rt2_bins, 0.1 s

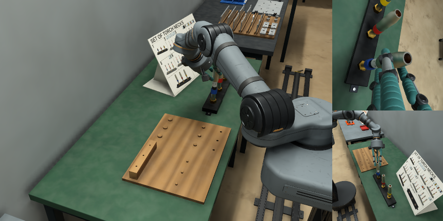R 436 -453 178, -25 -66 -70, -27 -65 71, 33. Base. Camera 162 820 892, 30 -76 -58, -93 -36 0

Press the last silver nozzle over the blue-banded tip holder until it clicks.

0 128 128 121 128 128 128 225 128 128 128
